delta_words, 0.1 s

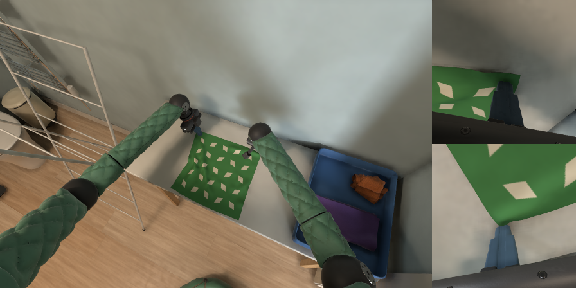R 132 938 481, 13 98 18, -83 0 56, 0. L -159 937 589, 28 96 -11, 37 0 93, 0. Base. Camera 953, -7 87 49, 100 8 0

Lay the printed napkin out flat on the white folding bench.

R right 1 down 3 tipaway 0 L down 3 near 1 tipaway 0 B500500500
